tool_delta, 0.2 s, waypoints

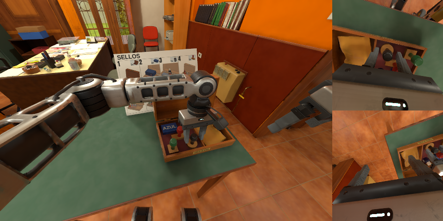R 335 224 185, -4 98 20, -99 0 -16, 110. L 103 356 232, 4 99 -15, -97 0 -25, 48. Base. Camera 426, 0 68 73, 100 0 0

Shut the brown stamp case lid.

R500500500 L503500485 B500500500
